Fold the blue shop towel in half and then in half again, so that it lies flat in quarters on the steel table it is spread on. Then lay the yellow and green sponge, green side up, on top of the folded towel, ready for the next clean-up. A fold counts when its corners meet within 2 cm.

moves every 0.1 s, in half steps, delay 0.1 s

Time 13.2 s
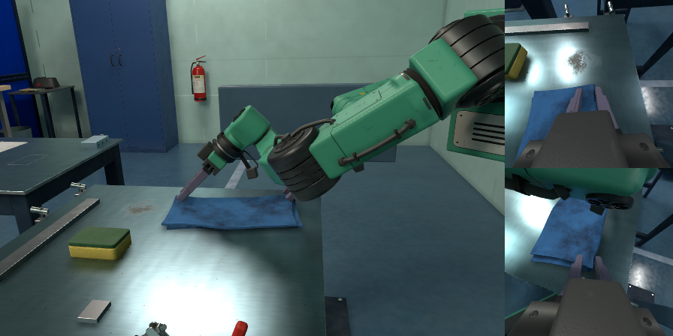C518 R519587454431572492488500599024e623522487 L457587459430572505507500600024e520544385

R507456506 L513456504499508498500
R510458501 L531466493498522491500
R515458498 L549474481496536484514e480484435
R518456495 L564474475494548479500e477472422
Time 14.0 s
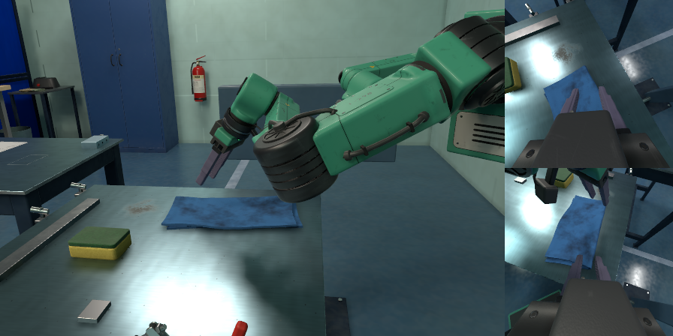C518 R524570455431572492489500599024e629513491 L477574453456585529556501583038e514533362

R521476500 L576490475481558480500
R521478498 L575494472479558481500
R521482498 L575498472477558485500
R521488498 L575502472475558486500
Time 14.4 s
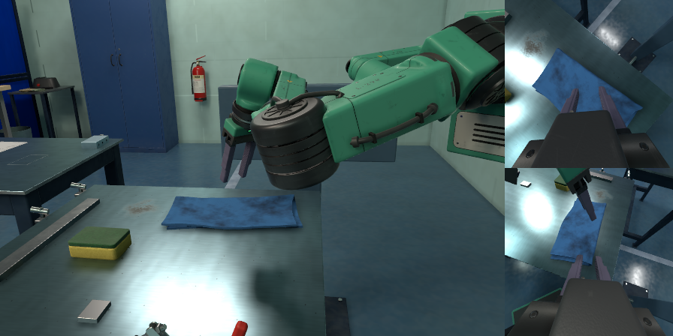C518 R528565455431572492489500599024e633511493 L492573447481594529586501551038e513527356

R521492498 L577506473474556490500
R521494498 L577510473473556492500
R520494497 L568510474476552495500
R515496498 L554508481480542498500
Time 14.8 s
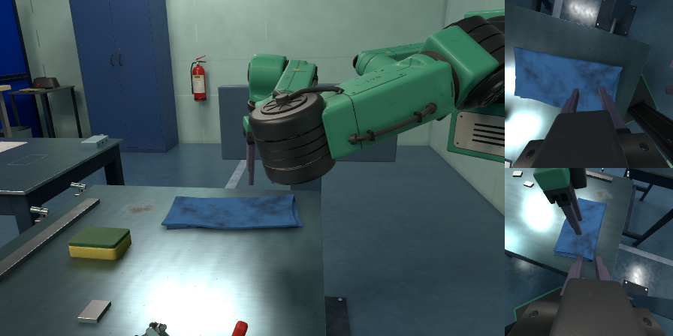C518 R532563455431572492489500599024e637510493 L508575442497599516599501510038e513528359

R511498497 L538506486486528498500
hold
R502500499
hold
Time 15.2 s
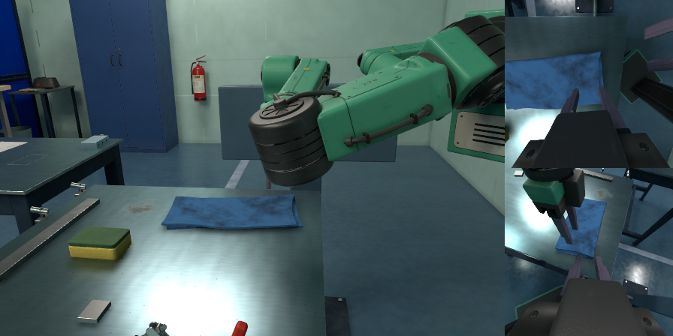C518 R534563454431572492489500599024e637510494 L514576440500600508600501493038e513529361

hold
L503528503500498500500
L505554506
L503560505500498500500
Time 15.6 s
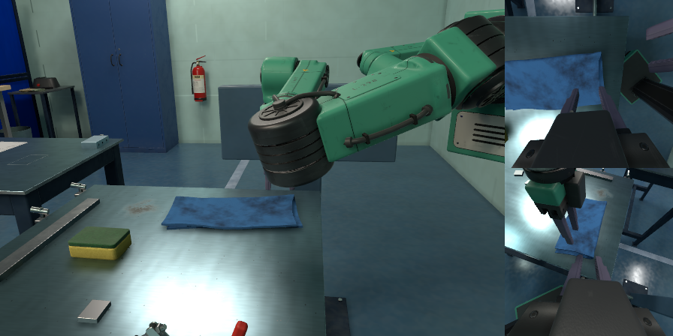C518 R534563454431572492488500599024e637510494 L514580440500600508600500494038e513531361

L501552502
L504538501
L502524499
L502512499
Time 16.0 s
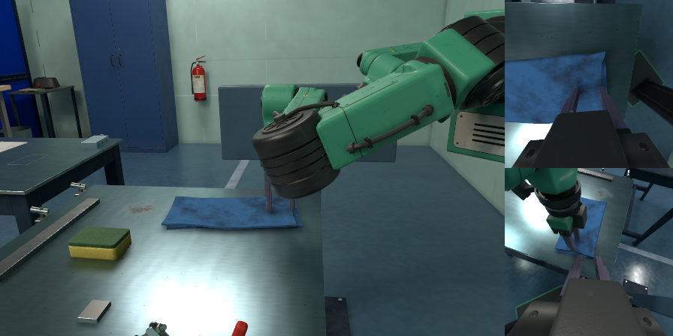C518 R534563454431572492488500599024e637510494 L514590441501600508600500495038e515534361

hold
hold
L502502499500500500490
L502502499500500500490
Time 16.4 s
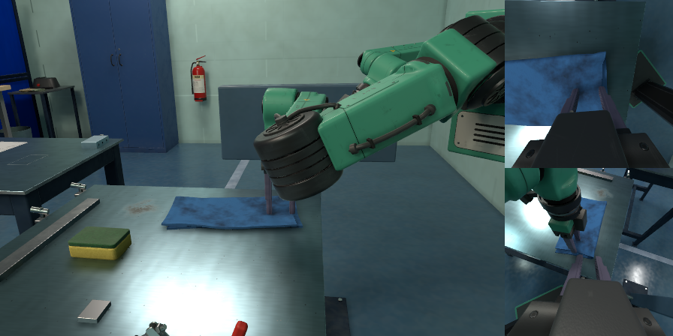C518 R534563454431572492488500599024e637510494 L514591441500600508600500495038e515534361

L503502497500500500490
L503502497500500500490
L501502498500500500490
L501502498498500499490
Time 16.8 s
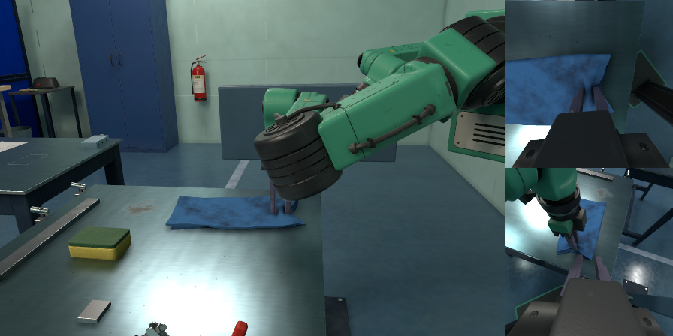C518 R534563454431572492488500599024e637510494 L515591441500600508600501495019e515534361

L502502499498500499494
L502502499500500500495
L501498498500500500495
L494484500
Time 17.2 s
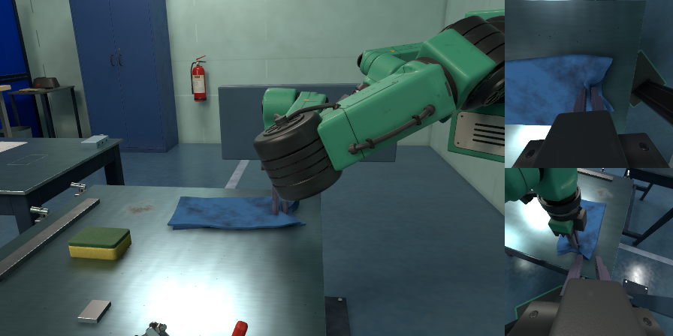C518 R534563454431572492488500599024e637510494 L514591441500600508600501495008e515534361

L481464501
L466444500
L454430501
L441430501
